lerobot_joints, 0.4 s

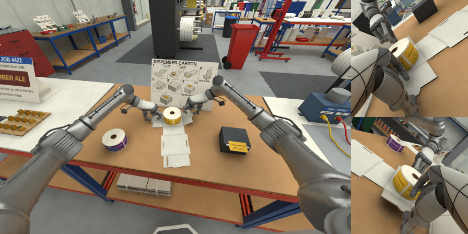R joints 51 38 -33 76 101 -74 -60, 706 -149 901, 2 28 -96, 3 96 28, 20, tips 16 26 121, 17 76 123, 7 47 80, -11 43 71. L joints 55 30 -41 72 96 -70 -57, 708 67 868, 0 -19 -98, 1 98 -19, 21, tips 15 -24 122, 17 -76 124, 7 -47 80, -11 -44 71. Torso joints 725. Base. Camera 138 -8 1428, 72 -7 -69, -9 -100 0
{"right_j1.pos": 50.6, "right_j2.pos": 38.2, "right_j3.pos": -32.7, "right_j4.pos": 75.6, "right_j5.pos": 101.4, "right_j6.pos": -73.8, "right_j7.pos": -59.7, "right_grip.pos": 19, "right_thumb_x.pos": 15.7, "right_thumb_y.pos": 25.7, "right_thumb_z.pos": 121.2, "right_index_x.pos": 17.1, "right_index_y.pos": 76.2, "right_index_z.pos": 123.4, "right_middle_x.pos": 6.7, "right_middle_y.pos": 47.0, "right_middle_z.pos": 79.9, "right_ring_x.pos": -10.7, "right_ring_y.pos": 43.4, "right_ring_z.pos": 71.1, "left_j1.pos": 55.0, "left_j2.pos": 30.3, "left_j3.pos": -40.7, "left_j4.pos": 71.8, "left_j5.pos": 95.5, "left_j6.pos": -70.2, "left_j7.pos": -56.9, "left_grip.pos": 20, "left_thumb_x.pos": 15.4, "left_thumb_y.pos": -24.4, "left_thumb_z.pos": 122.1, "left_index_x.pos": 17.1, "left_index_y.pos": -75.8, "left_index_z.pos": 124.0, "left_middle_x.pos": 6.8, "left_middle_y.pos": -46.9, "left_middle_z.pos": 80.0, "left_ring_x.pos": -10.7, "left_ring_y.pos": -43.7, "left_ring_z.pos": 71.1, "t1.pos": 725.4, "forward.pos": 0.0, "left.pos": 0.0, "turn_left.pos": 0.0}

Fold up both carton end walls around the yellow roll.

{"right_j1.pos": 49.2, "right_j2.pos": 36.8, "right_j3.pos": -28.8, "right_j4.pos": 74.0, "right_j5.pos": 106.3, "right_j6.pos": -73.7, "right_j7.pos": -62.8, "right_grip.pos": 2, "right_thumb_x.pos": 18.7, "right_thumb_y.pos": 42.7, "right_thumb_z.pos": 117.7, "right_index_x.pos": 17.0, "right_index_y.pos": 76.5, "right_index_z.pos": 123.8, "right_middle_x.pos": 6.9, "right_middle_y.pos": 47.1, "right_middle_z.pos": 80.7, "right_ring_x.pos": -10.7, "right_ring_y.pos": 43.4, "right_ring_z.pos": 70.5, "left_j1.pos": 55.1, "left_j2.pos": 29.7, "left_j3.pos": -40.6, "left_j4.pos": 71.3, "left_j5.pos": 95.8, "left_j6.pos": -70.0, "left_j7.pos": -57.3, "left_grip.pos": 5, "left_thumb_x.pos": 18.4, "left_thumb_y.pos": -41.5, "left_thumb_z.pos": 118.1, "left_index_x.pos": 17.1, "left_index_y.pos": -75.6, "left_index_z.pos": 124.0, "left_middle_x.pos": 6.2, "left_middle_y.pos": -47.0, "left_middle_z.pos": 79.9, "left_ring_x.pos": -11.2, "left_ring_y.pos": -43.6, "left_ring_z.pos": 71.3, "t1.pos": 725.0, "forward.pos": -0.1, "left.pos": -0.2, "turn_left.pos": 0.0}
